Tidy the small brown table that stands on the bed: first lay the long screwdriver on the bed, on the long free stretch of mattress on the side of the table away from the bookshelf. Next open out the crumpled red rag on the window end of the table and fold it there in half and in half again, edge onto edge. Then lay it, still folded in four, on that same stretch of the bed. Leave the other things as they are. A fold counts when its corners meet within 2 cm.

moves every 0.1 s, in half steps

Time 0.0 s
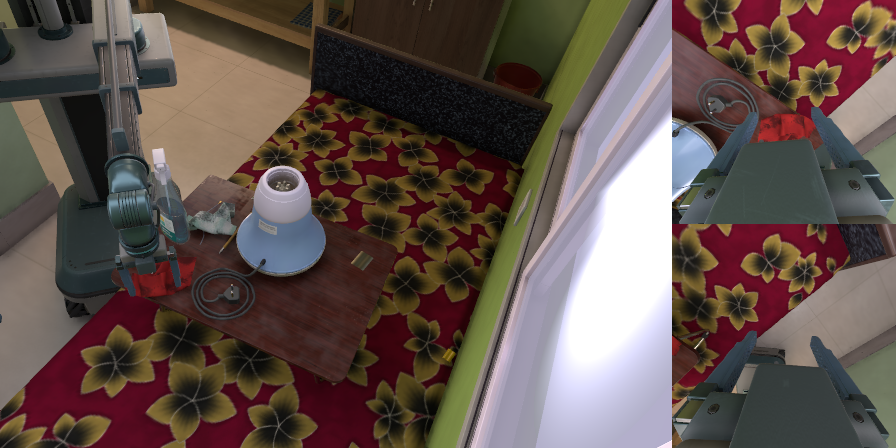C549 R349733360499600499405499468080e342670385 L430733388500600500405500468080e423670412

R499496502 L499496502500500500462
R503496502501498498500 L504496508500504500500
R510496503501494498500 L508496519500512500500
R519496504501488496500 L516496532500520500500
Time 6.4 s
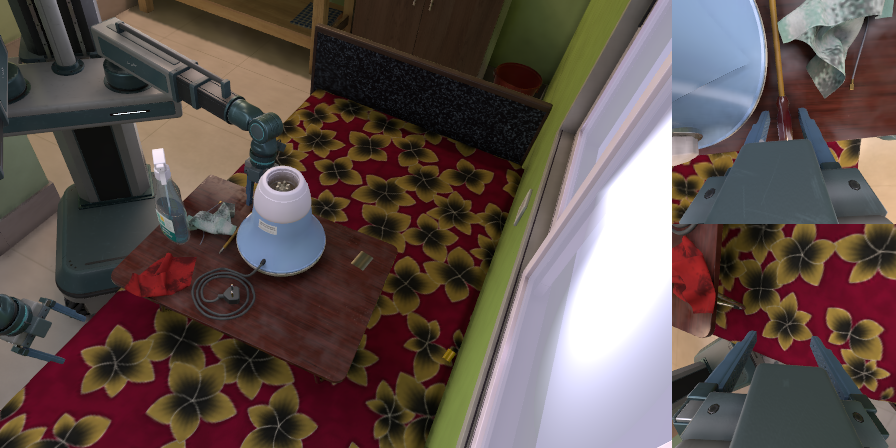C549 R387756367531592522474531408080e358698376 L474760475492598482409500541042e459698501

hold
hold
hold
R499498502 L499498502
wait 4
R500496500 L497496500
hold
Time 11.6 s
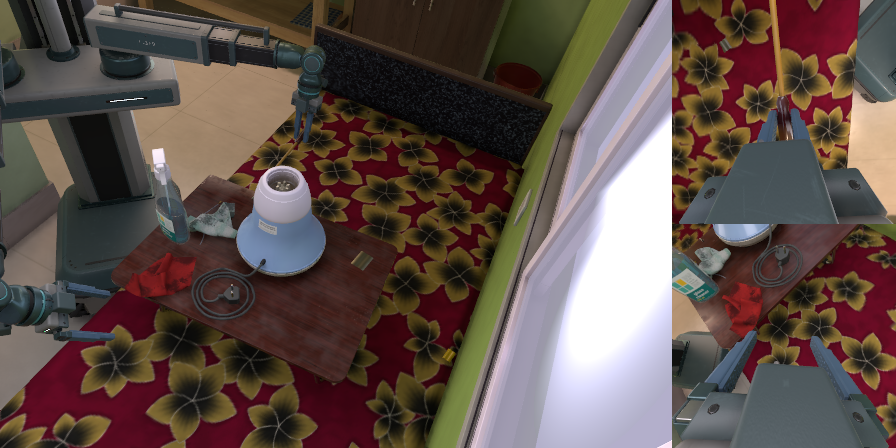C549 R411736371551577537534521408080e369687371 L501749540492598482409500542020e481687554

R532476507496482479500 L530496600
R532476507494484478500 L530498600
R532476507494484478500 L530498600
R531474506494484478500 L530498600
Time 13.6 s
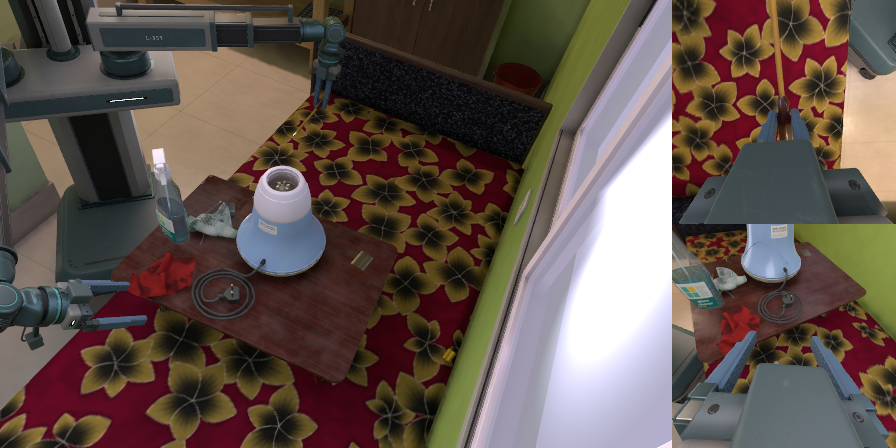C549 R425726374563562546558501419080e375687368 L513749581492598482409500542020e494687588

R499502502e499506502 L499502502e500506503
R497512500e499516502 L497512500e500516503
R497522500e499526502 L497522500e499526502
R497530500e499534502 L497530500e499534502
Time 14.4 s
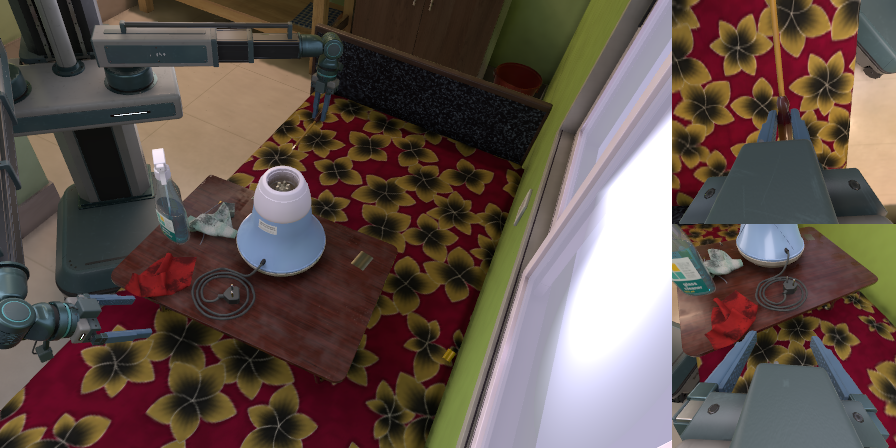C549 R425741373562564545558501419080e375699368 L513762581492598483409500541020e493699588

R497548500e500544503 L497552500497500500500e498544499
R499548502e500544503 L499554502e500544500
R498546503e500544503 L499552502e500544500
R496544502e499544502 L499552502e500544500
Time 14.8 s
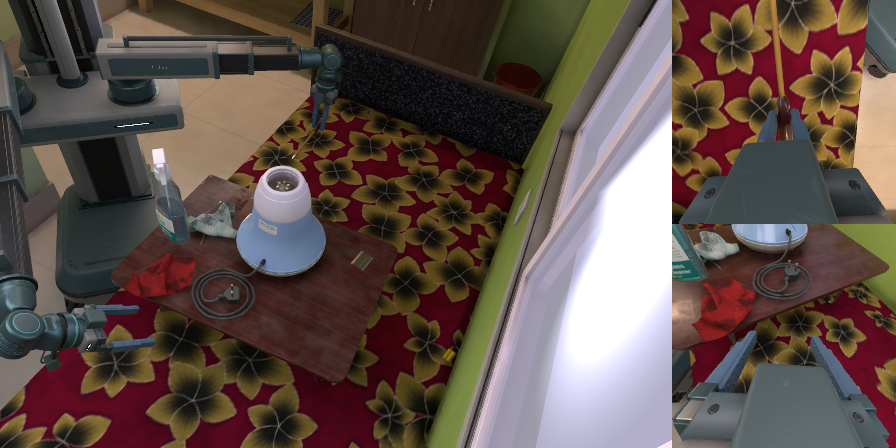C549 R425751374562564545558501419080e375709368 L513772581492598483409500542020e493709588

R497546500e499544502 L497552500e498544499
R497546500e500544500 L497552500e498544499
R499546502e499544502 L497552500e498544499
R497546500e499544502 L499552502e500544500
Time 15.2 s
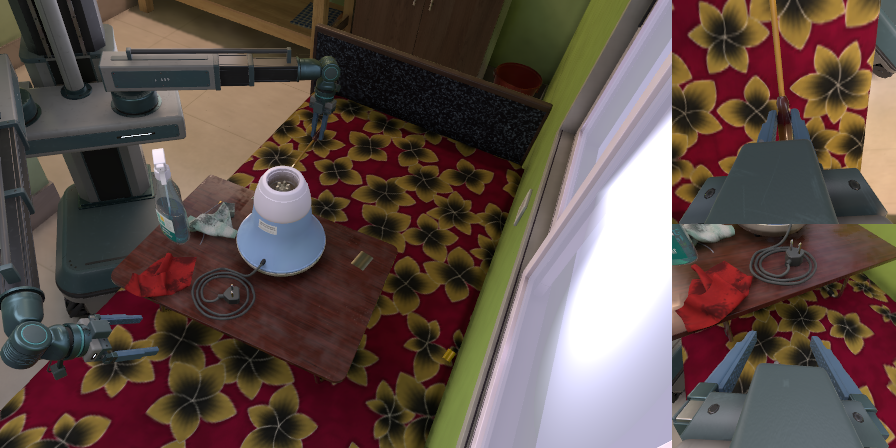C549 R425761374562564545558501419080e375719368 L513782581492598483409500542020e493719588

R497548500e502544501 L499554502e498544499
R497548500e499544502 L499554502e498544499
R499544502e499544502 L497552500e498544499
R499546502e499544502 L497552500e498544499
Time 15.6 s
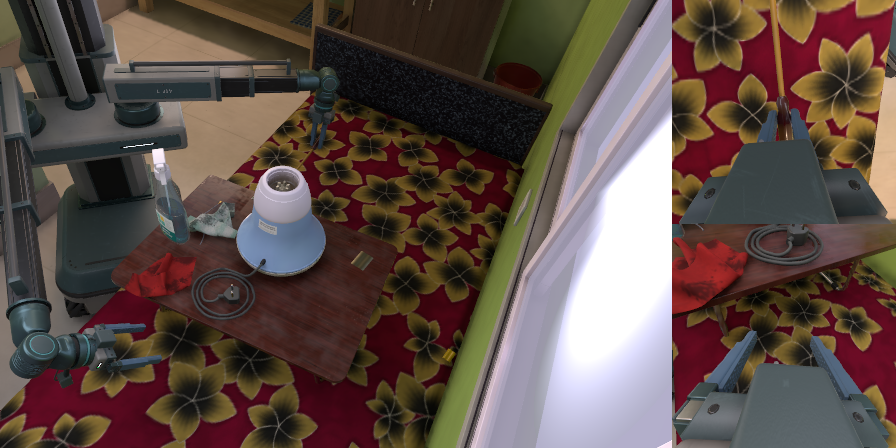C549 R425771374562564545558501419080e375729368 L513792581492598483409500542020e493729588

R497546500e499544502 L497552500e498544499
R497546500e500544500 L499552502e500544500
R497546500e499544502 L499552502e500544500
R499546502e500544503 L499552502e500544500
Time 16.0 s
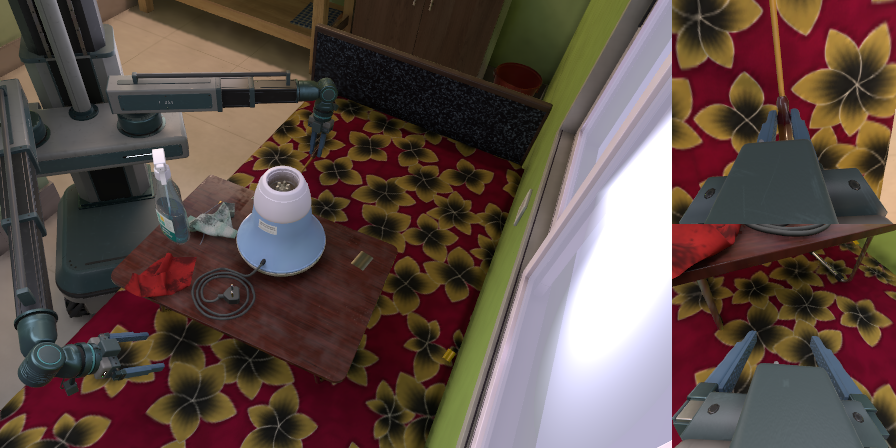C549 R425781374562564545558501419080e375739368 L513802581492598483409500542020e493739588

R499546502e502544501 L497552500e498544499
R499542502e500544500 L497548500e500544500
R497534500e497544498 L499540502e502544504
R498524499e495534496 L499528502e502534504
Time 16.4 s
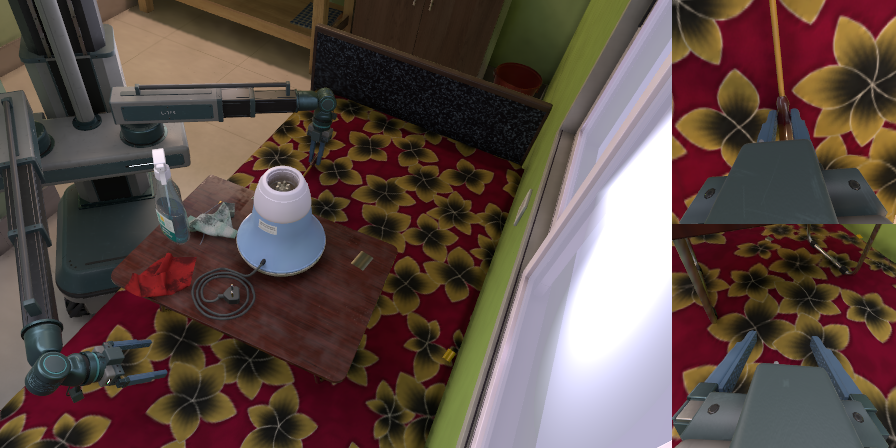C549 R425790374563562546558501419080e375749368 L513812581492598482409500541020e494749588

R498514499e498518499 L499514502e500518500
hold
hold
L498496499
hold
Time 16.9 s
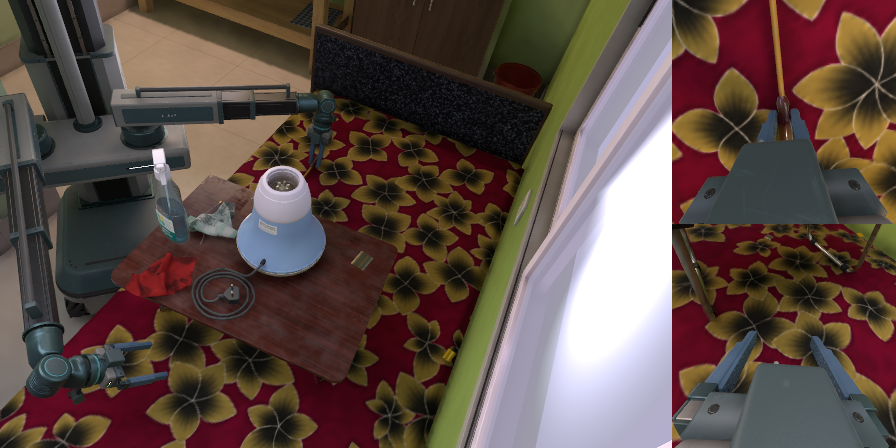C549 R425791374563563546558501419080e375751368 L513813581492598482409500541020e494751588

hold
L499498502
R499500502 L499502502
R499504502 L499506502
R497504500 L499504502
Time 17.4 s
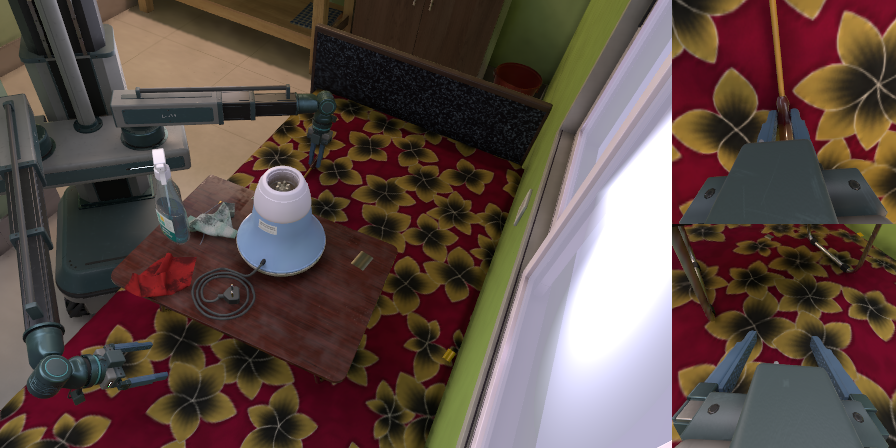C549 R425792374563562546558501419080e375752368 L513814581492598482409500542020e494752588

R497500500
hold
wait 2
R499498502 L497500500
R499500502 L497502500
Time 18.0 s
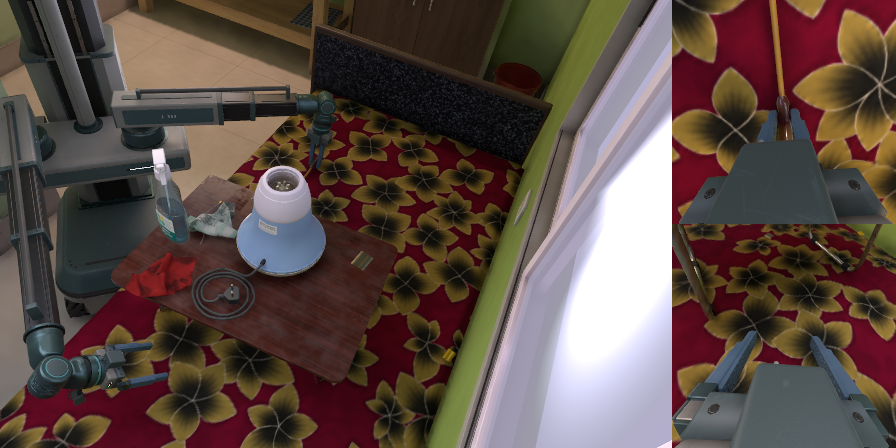C549 R425792374563562546558501419080e375753368 L513815581492598482409500541020e494753588

R497500500
hold
hold
L500498500500500500516
hold
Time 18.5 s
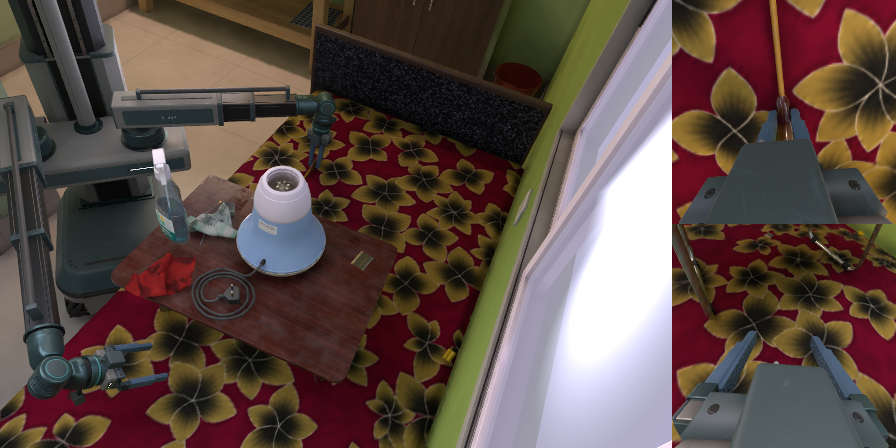C549 R425793374563562546558501419080e375753368 L513815581492598482409500542020e494753588

hold
hold
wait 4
R499496502 L499496502
R499490502 L499490502
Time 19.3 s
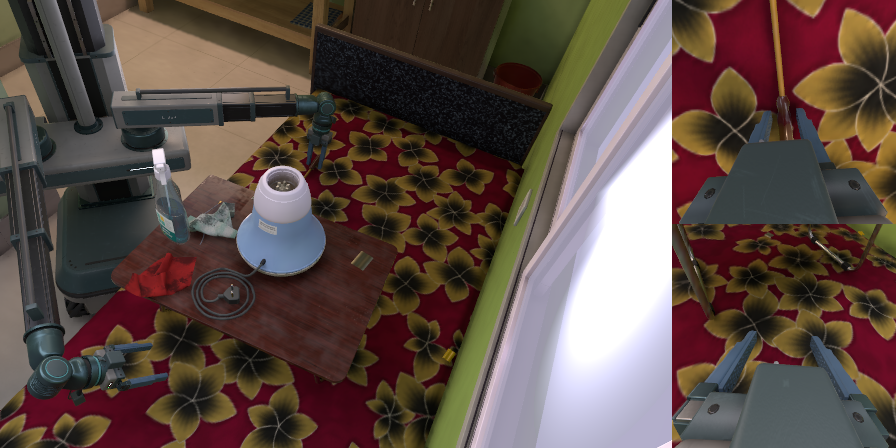C549 R425793374563562546558501419080e375753368 L513815581492598482409500541036e494753588

R499482502e499486502 L500482500e500486500
R500472500e500476500 L500472500e500476500
R500464500e500468500 L497466500e500468500
R499456502e499462502 L497458500e499462502
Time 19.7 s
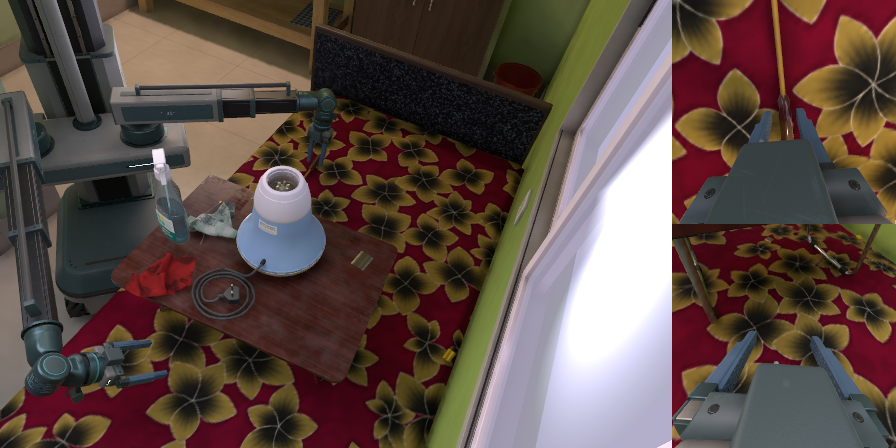C549 R425788374563562546558501419080e375749368 L513810581492598482409500541036e494749588

R497450500e497458500 L499450502e500458503
R497444500e496456499 L499444502e502456504
R497440500e494456498 L497440500e502456504
R499442502e496456499 L497440500e500456503
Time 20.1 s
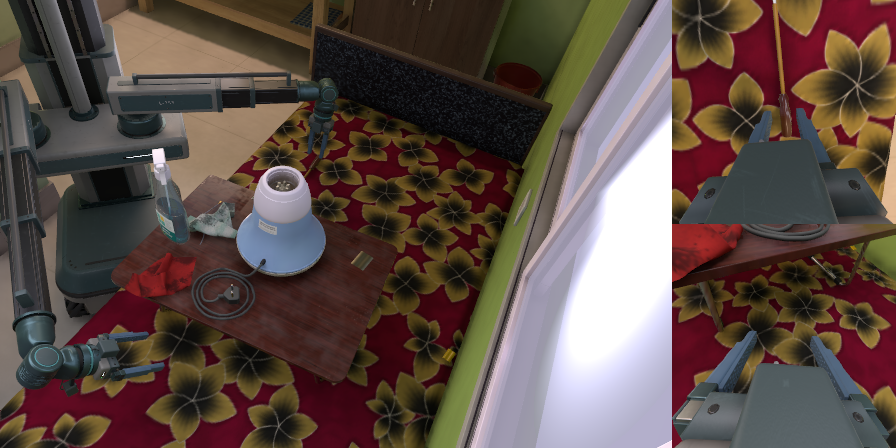C549 R425777374564561546558501419080e374739367 L513800581491598481409500541036e494739589

R499444502e497456500 L499440502e500456503
R499448502e499456502 L499442502e502456501
R497448500e499456502 L500442500e500456500
R499444502e497456500 L498440499e502456501
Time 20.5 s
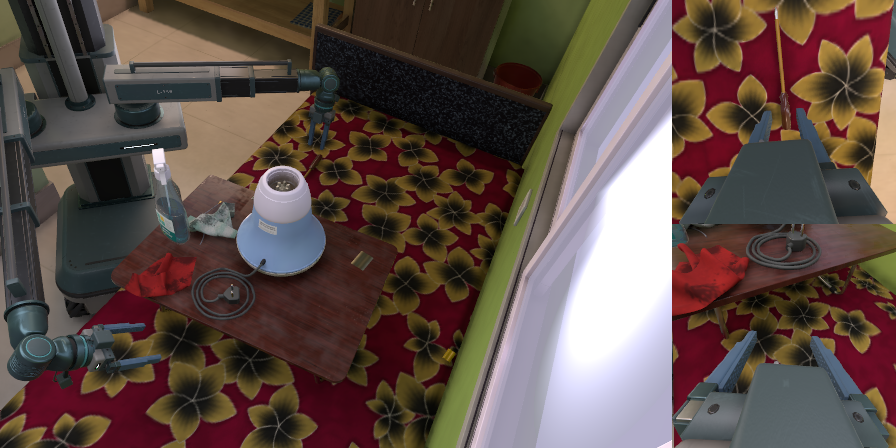C549 R425767374564561546558501419080e374729367 L513790581491598481409500541036e494729589

R499444502e497456500 L497440500e500456503
R497446500e497456500 L499440502e500456503
R497446500e497456500 L499440502e502456501
R497446500e497456500 L497440500e502456501
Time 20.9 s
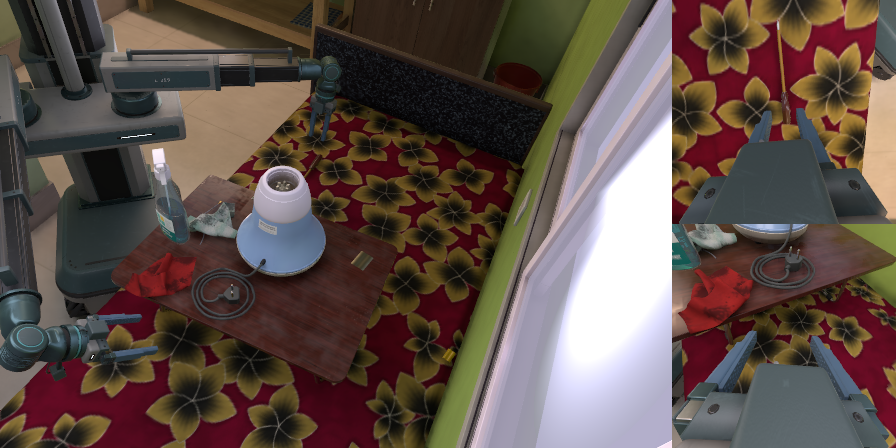C549 R425757374564561547558501419080e374719367 L513780581491598481409500541036e494719589

R499448502e499456502 L497442500e500456500
R499448502e499456502 L499442502e500456500
R499448502e499456502 L499442502e500456500
R497444500e497456500 L499440502e500456503
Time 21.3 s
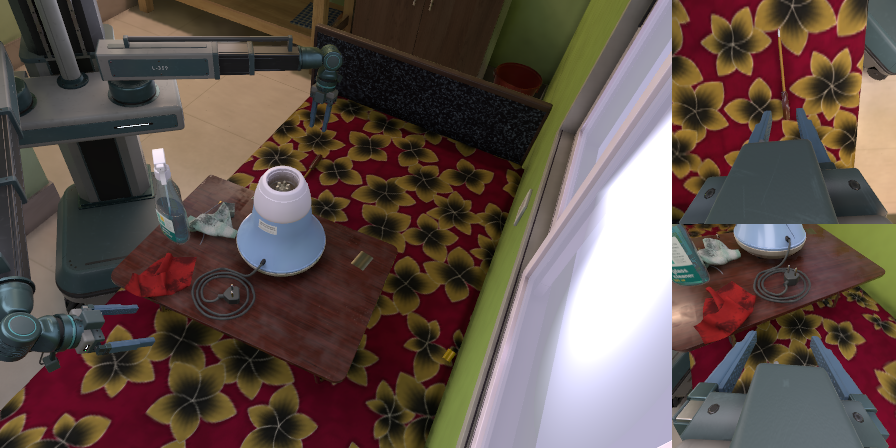C549 R425747374564561546558501419080e374709367 L513770581491598481409500541036e494709589

R497444500e497456500 L497440500e500456503
R497448500e499456502 L497442500e500456500
R499448502e499456502 L497440500e500456500
R499446502e499456502 L499442502e502456501
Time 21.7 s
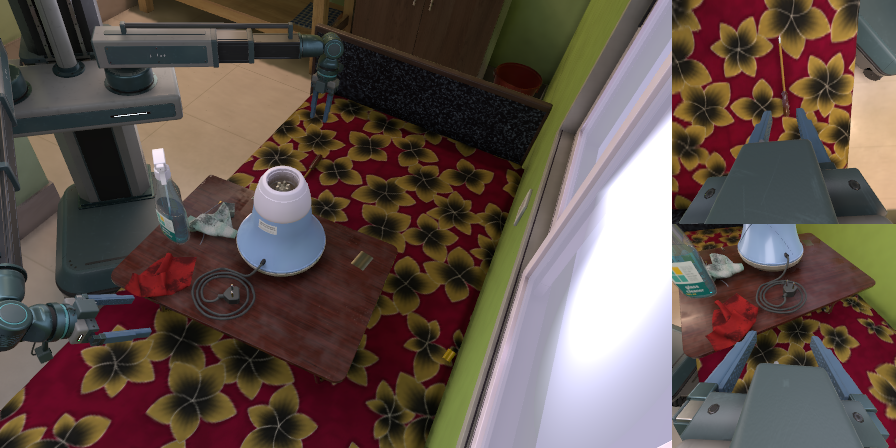C549 R425737374564561546558501419080e374699367 L513760581491598481409500541036e494699589

R499446502e499456502 L499442502e500456500
R497448500e499456502 L499442502e500456500
R497446500e499456502 L497440500e500456500
R499446502e497456500 L497440500e500456500
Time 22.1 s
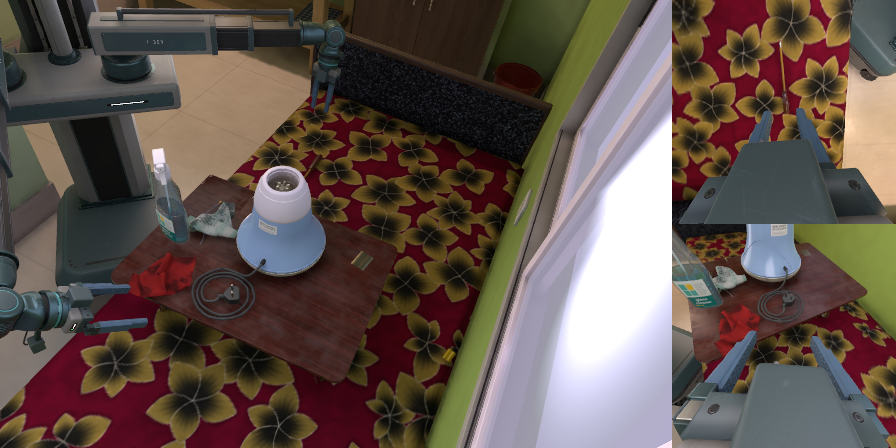C549 R425727373564561546558501419080e374689367 L513750581491598481409500541036e494689589

R499448502e499456502 L497444500e500456500
R496456502e500456503 L499450502e498456496
R496464502e502462504 L499460502e498462496
R499474502e500474503 L497472500e498474499
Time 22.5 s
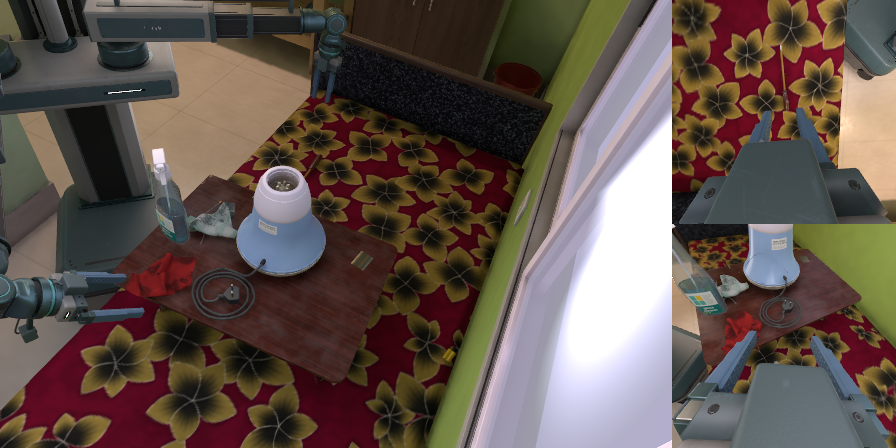C549 R425719374563562546558501419080e374679368 L513741581492598482409500542036e494679588

R499486502e500488500 L497484500e498488499
R497492500
R497496500
hold
hold
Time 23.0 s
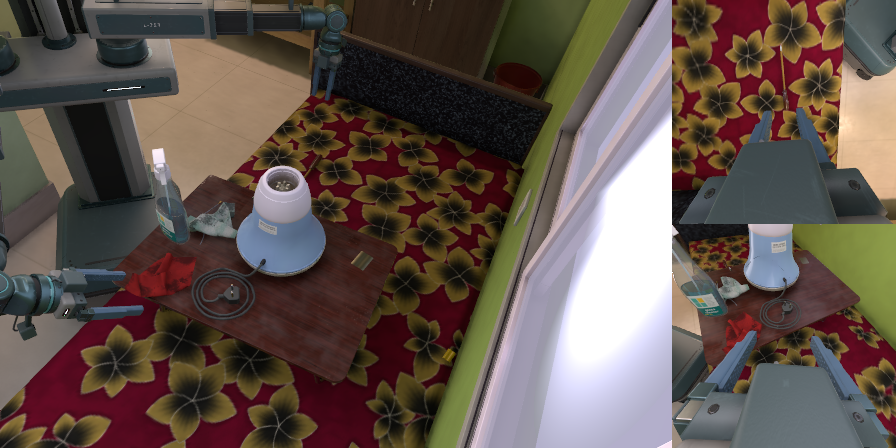C549 R425717374563562546558501419080e375678368 L513739581492598482409500542036e494678588

L486498485500496500489
L473498467503492500500
L458498446504488501500
L449498431504484501500
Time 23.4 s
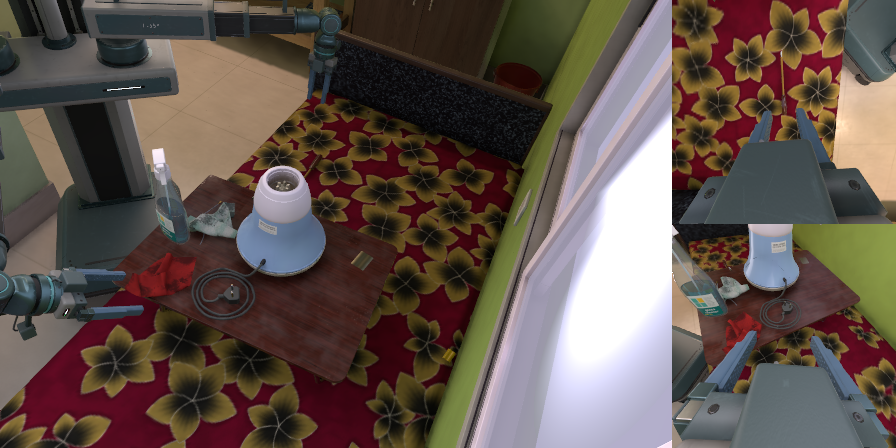C549 R425717374563562546558501419080e375678368 L508740574492598483407499536036e488678582

L444498425506482499500
L443498427506482499500
L443498427504482501500
L444498428504482501500
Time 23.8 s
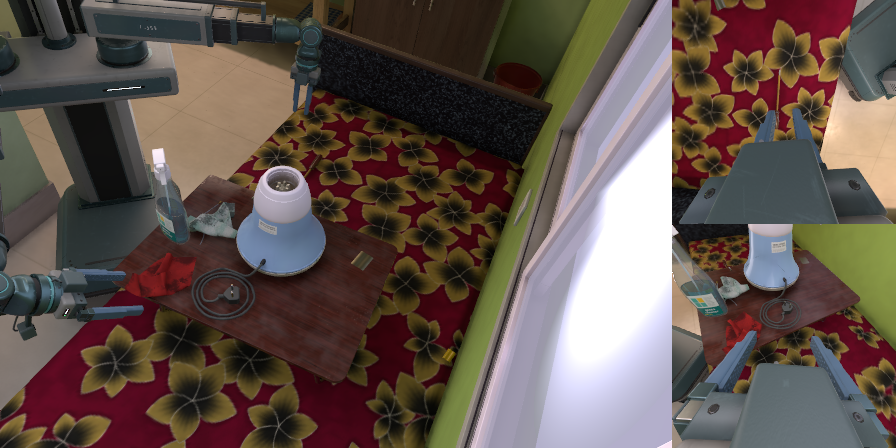C549 R425717374563562546558501419080e375678368 L497740557494599487403497523025e475678566

L446498426504482501500
L444498425504482501500
L443498427506482499500
L444498428504482498500
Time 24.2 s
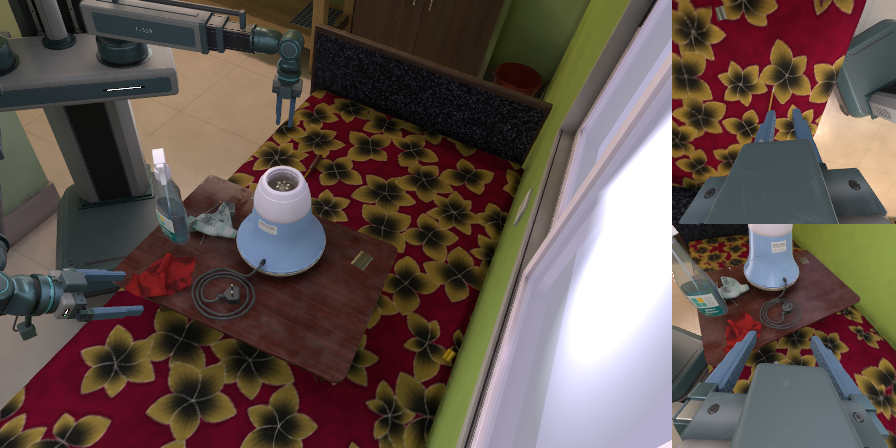C549 R425717374563562546558501419080e375678368 L485740541496599491401496509025e463678551

L444498425503480500500
L446498426503480500500
L444498428503482500500
L444498428503482500500
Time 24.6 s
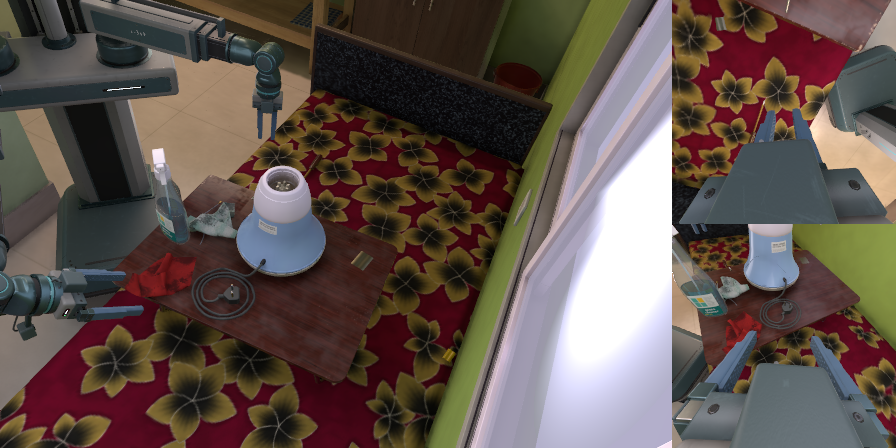C549 R425717374563562546558501419080e375678368 L473740524497600494400497495025e451678537

L444498425504482498500
L446498426504482498500
L444498428503482500500
L443498427503482500500
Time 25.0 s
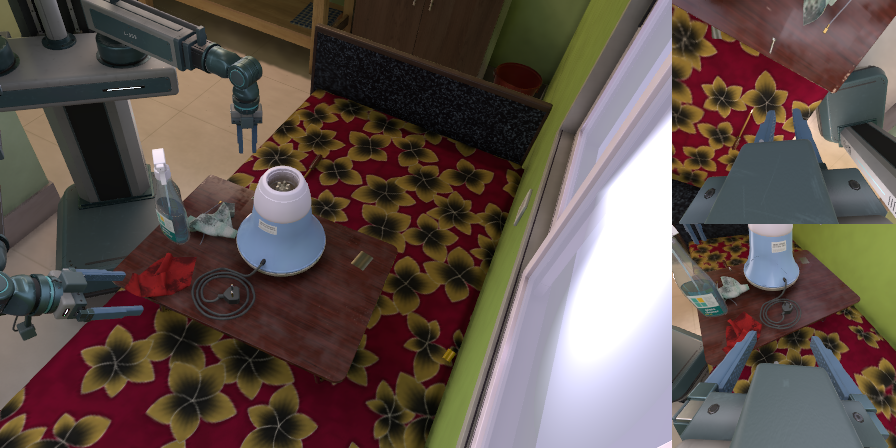C549 R425717374563562546558501419080e375678368 L462741508499600497402499481025e441678523

L443498427503482500500
L440498430503480500500
L432498434503480500500
L423498439500480500500
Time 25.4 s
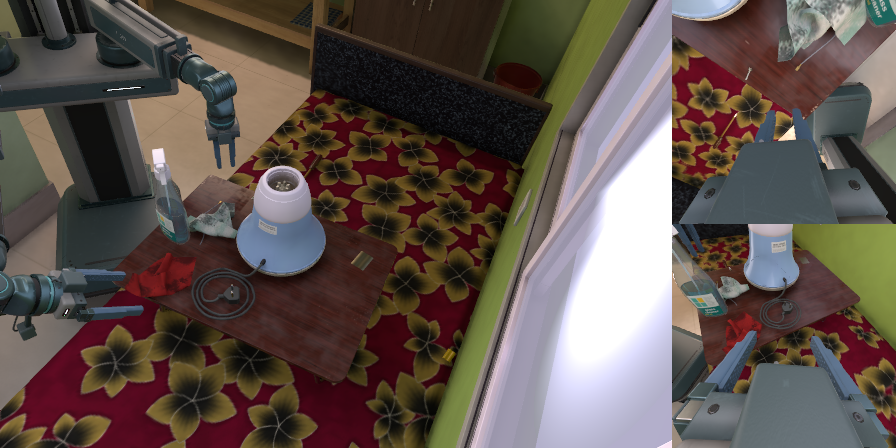C549 R425717374563562546558501419080e375678368 L449741492501600501406501467025e430678509

L417498444499478502500
L414498448499478502500
L411498448497478500500
L409498448497478500500
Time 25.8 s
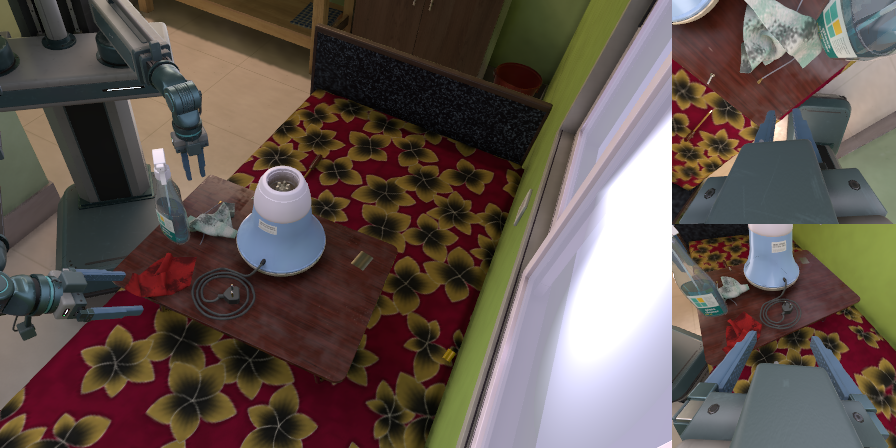C549 R425717374563562546558501419080e375678368 L430741479501600500412501452025e416678500

L408498453499478502500
L409498454499476502500
L409498454499476502500
L413498452499476502500
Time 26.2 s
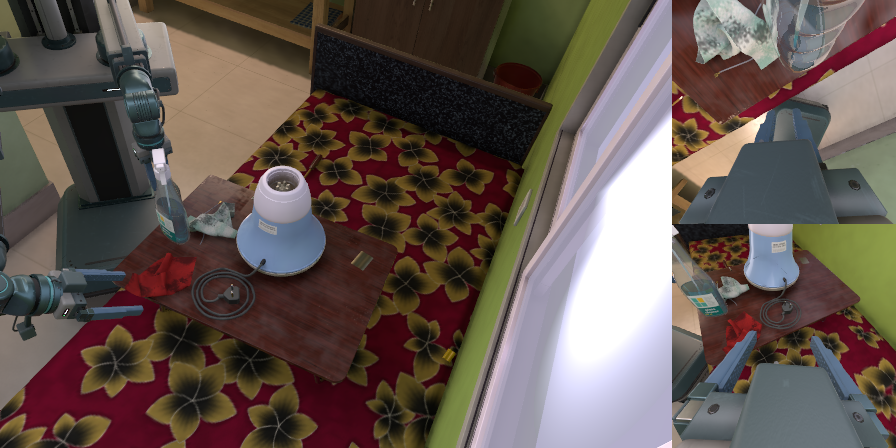C549 R425717374563562546558501419080e375678368 L410741469501600500422501437025e401678492

L425498440500476500500
L438498426500476500500
L450498414499476502500
L460498410499478502500
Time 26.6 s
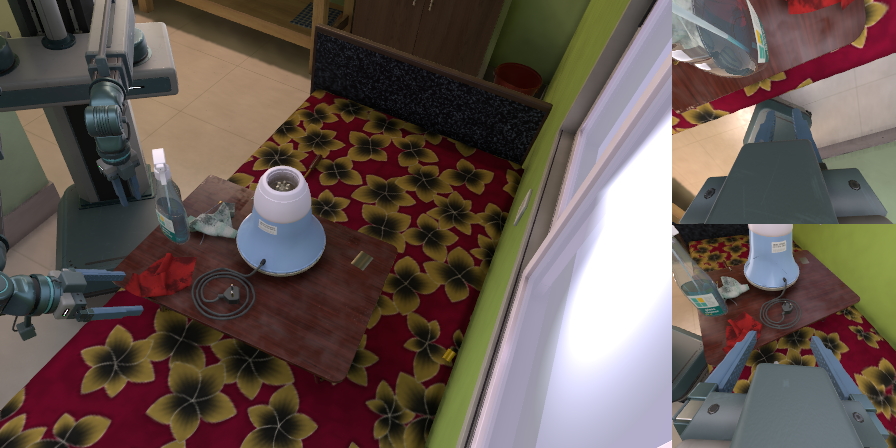C549 R425717374563562546558501419080e375678368 L396741453501600501435501424025e391678477

L477498408499480502500
L496498406499484502500
L519498409499486502500
L538498411499490502500
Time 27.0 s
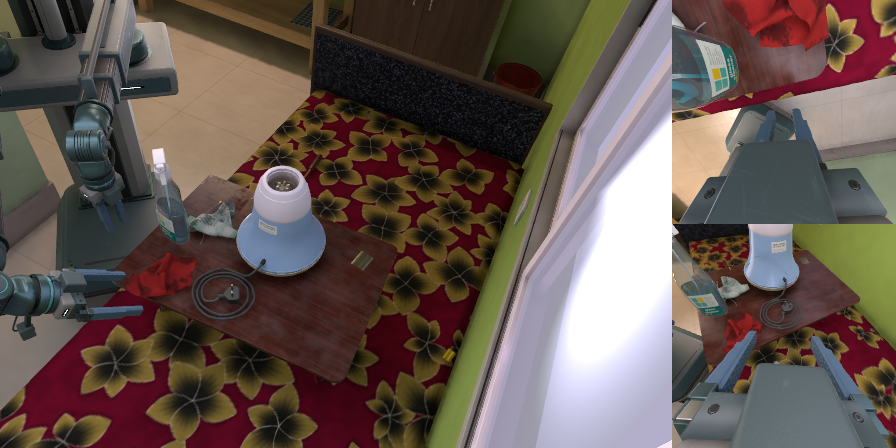C549 R425717374563562546558501419080e375678368 L396741432500600501445501416025e391678457

L545498411498490499500
L545496414498490499500
L536496429
L527496451500496500500
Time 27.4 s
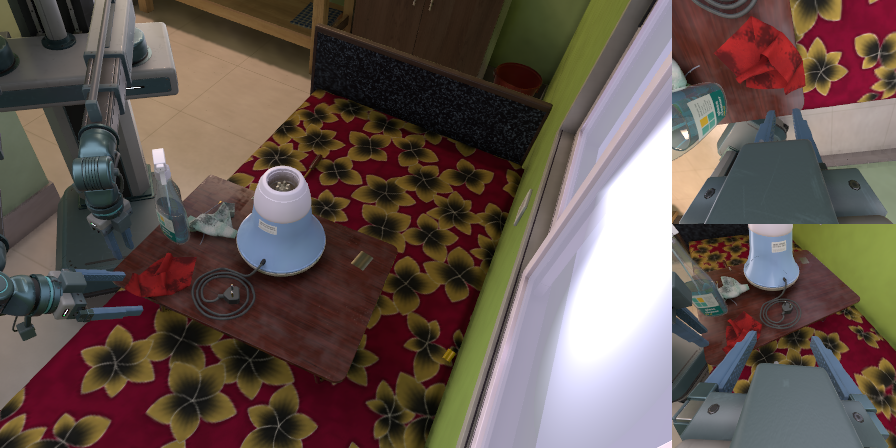C549 R425717373563562546558501419080e375678368 L405741414500600500451501413025e400678439

L514496475
hold
hold
hold
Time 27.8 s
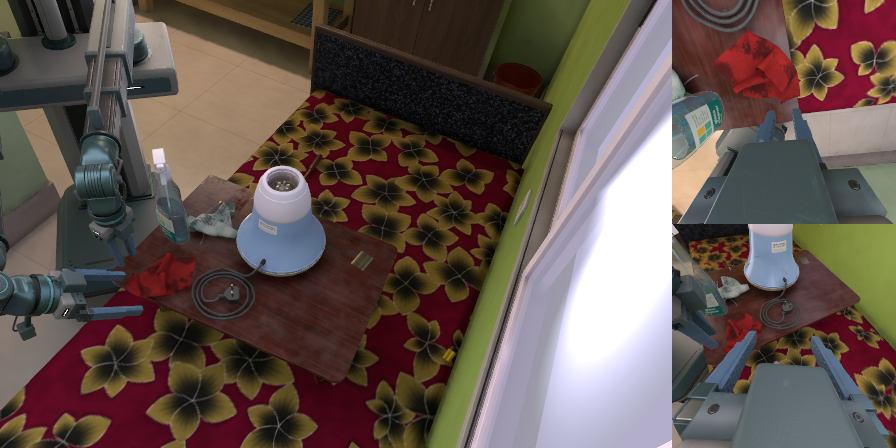C549 R425717374563562546558500419080e375678368 L407741411500600501452501412025e402678435

hold
R499500502 L499502502
R499514502e498518499 L499514502e502518501
R499530502e500534500 L500532500e503534500
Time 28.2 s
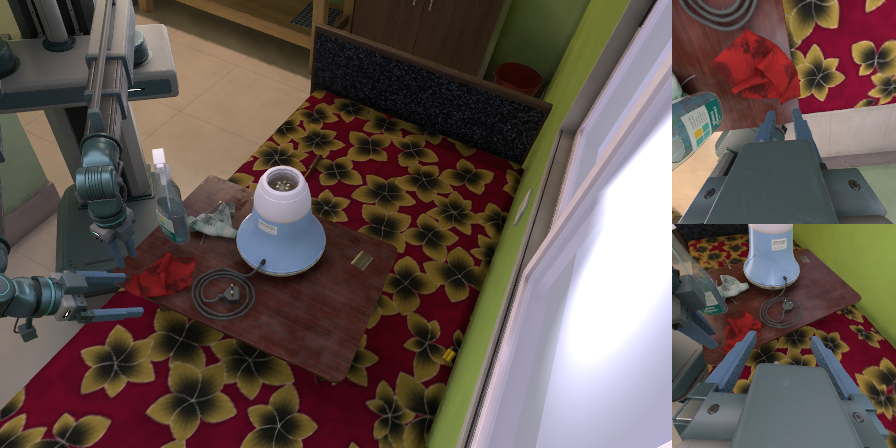C549 R425720374563562546558500419080e375679368 L407743411500600501452501412025e401679435

R500540500e500542500 L500542500e503542500
R499542502e500546500 L500542503e502546501
R499530502e500536500 L500532503e502536501
R499514502e500518500 L499514502e500518500
